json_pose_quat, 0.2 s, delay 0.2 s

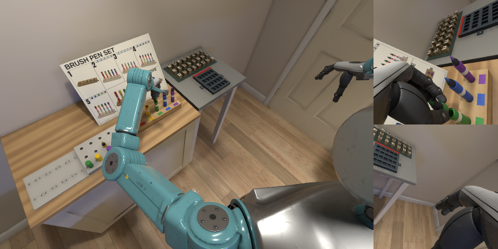R 484 -297 302, 0 0 -100, 100 0 0, 96, tips 15 -12 123, 21 106 124, 4 106 125. L 623 358 140, 1 0 -100, -98 19 -2, 10, tips 15 -34 124, 24 -58 126, 7 -60 125. Base. Camera 53 309 742, 56 -11 -82, -10 -99 6
{"right": {"position": [0.484, -0.297, 0.302], "rotation": [0.001, 0.707, 0.707, 0.001], "gripper": 0.096, "thumb": [0.015, -0.012, 0.123], "index": [0.021, 0.106, 0.124], "middle": [0.004, 0.106, 0.125]}, "left": {"position": [0.623, 0.358, 0.140], "rotation": [0.005, -0.638, 0.770, -0.006], "gripper": 0.010, "thumb": [0.015, -0.034, 0.124], "index": [0.024, -0.058, 0.126], "middle": [0.007, -0.060, 0.125]}, "base": [0.000, 0.000, 0.000]}

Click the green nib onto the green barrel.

{"right": {"position": [0.484, -0.296, 0.302]}, "left": {"position": [0.622, 0.359, 0.136], "rotation": [0.008, -0.638, 0.770, -0.013], "gripper": 0.000, "thumb": [0.018, -0.053, 0.117], "index": [0.022, -0.049, 0.122], "middle": [0.006, -0.051, 0.121]}}
